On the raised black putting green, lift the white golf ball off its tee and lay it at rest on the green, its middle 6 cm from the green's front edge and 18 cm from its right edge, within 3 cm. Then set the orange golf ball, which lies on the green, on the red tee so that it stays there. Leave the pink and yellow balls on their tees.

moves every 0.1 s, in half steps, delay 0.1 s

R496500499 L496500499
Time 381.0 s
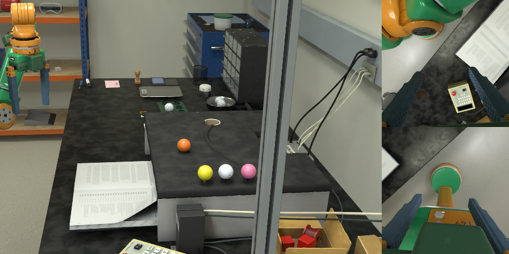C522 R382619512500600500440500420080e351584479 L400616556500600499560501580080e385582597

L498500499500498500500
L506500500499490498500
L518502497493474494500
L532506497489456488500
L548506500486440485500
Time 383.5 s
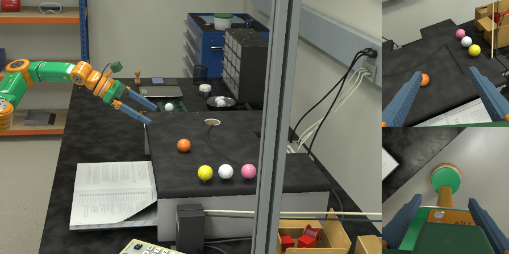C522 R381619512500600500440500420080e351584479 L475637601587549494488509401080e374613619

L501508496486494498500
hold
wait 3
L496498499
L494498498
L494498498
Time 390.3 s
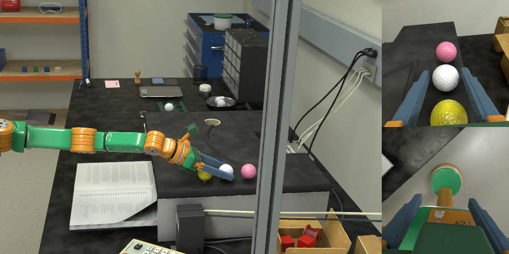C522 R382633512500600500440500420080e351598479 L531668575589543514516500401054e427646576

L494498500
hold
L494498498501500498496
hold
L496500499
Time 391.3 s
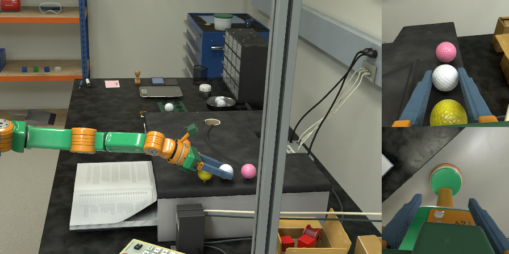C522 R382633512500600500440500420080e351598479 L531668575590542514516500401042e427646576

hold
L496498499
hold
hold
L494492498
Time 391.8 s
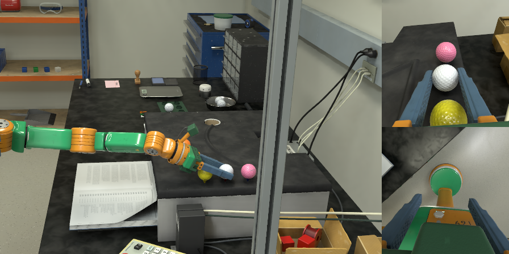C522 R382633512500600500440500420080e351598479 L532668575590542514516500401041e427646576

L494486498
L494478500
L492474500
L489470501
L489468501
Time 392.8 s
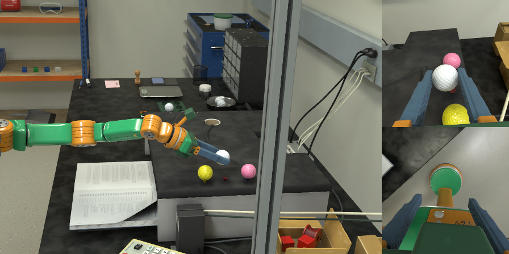C522 R382633512500600500440500420080e351598479 L528658578588545515517500401041e426643580

L463482526498498506500
L457484531498496506500
L455488532498496508500
L450492533500498508500
L446496534500498508500
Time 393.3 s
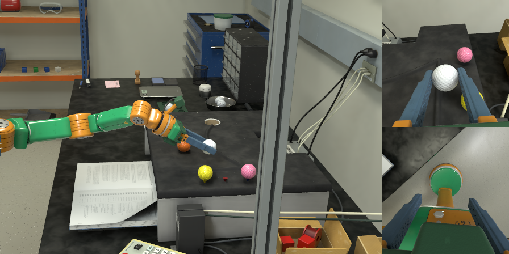C522 R382633512500600500440500420080e351598479 L518654586585550516519499402041e422642591

L443502537498496508500
L445508538497496510500
L447512536499496510500
L450516535499496510500
L451520531498496508500
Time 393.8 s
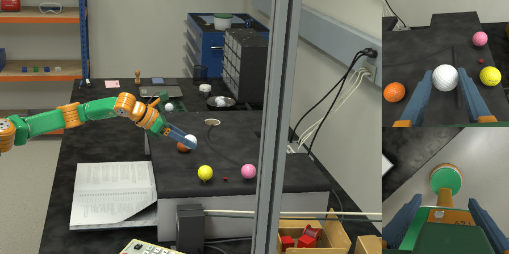C522 R382633512500600500440500420080e351598479 L504655596581556518522500403041e413639604

L455522526498498508500
L461524524498498508500
L468528524498496508500
L476528518498496508500
L481526513500498506500
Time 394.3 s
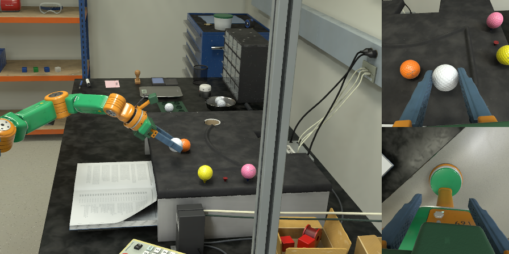C522 R381633512500600500440500420080e351598479 L494662602577561519525499403041e403634612

L484526512501498504500
L486524511499498504500e494506505
L489518507e497508503
L493510504499500502500e500502500
L496504501
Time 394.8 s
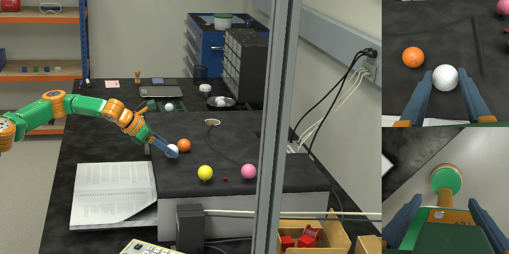C522 R382633512500600500440500420080e351598479 L491669605574564520526500403041e400634614

hold
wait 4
L498500499
hold
L498498499
hold
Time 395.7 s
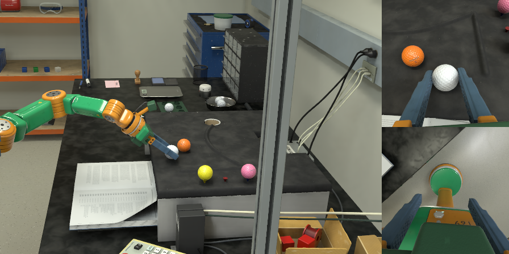C522 R382633512500600500440500420080e351598479 L492669605574564520526500403041e400634614

hold
L496504499
L496510499
L498510501
L498508501
L498504499
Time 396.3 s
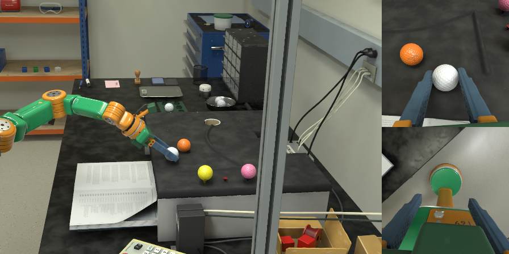C522 R382633512500600500440500420080e351598479 L492671605574564520526500403041e400634614

L498502499
hold
hold
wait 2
L496500499500500500514
hold
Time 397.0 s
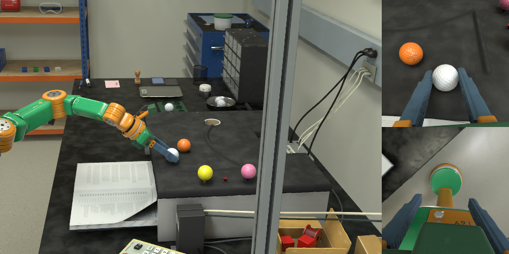C522 R382633512500600500440500420080e351598479 L492672606574564520526500403041e400634614

L498498499
L498498499500500500496
hold
hold
L496498499500500500508
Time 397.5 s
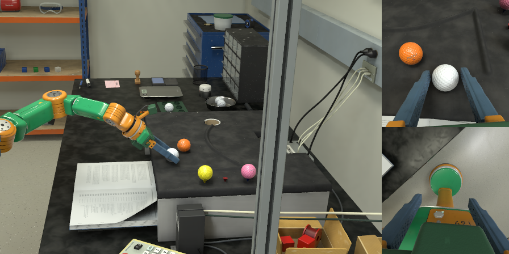C522 R382633512500600500440500420080e351598479 L492672605574564520526500403051e400634614

hold
hold
hold
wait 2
L496492499
L496484501
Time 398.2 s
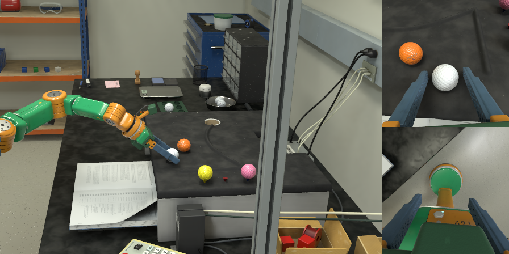C522 R382633512500600500440500420080e351598479 L492672605574564520526500403059e400634614

L496478501
L496474501
L494472505
L494470507
L493472508
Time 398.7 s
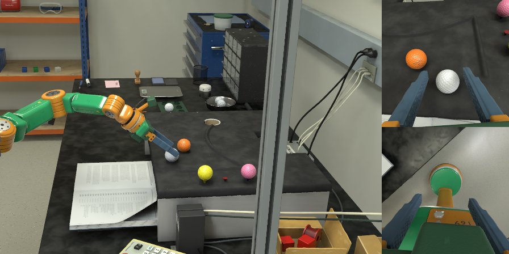C522 R382633512500600500440500420080e351598479 L491665606574565520526500403059e400634614

L497474511
L500476513
L504480516
L504484520
L504488522
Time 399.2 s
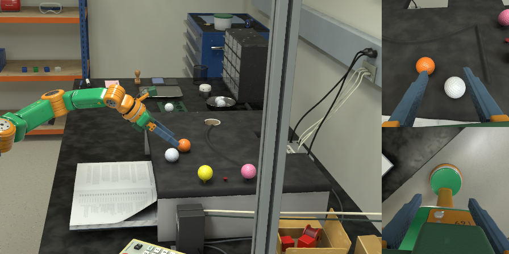C522 R382633512500600500440500420080e351598479 L492659610574565520526500403059e400633613

L503490524
L505496525
L507502525
L509508526
L511512526
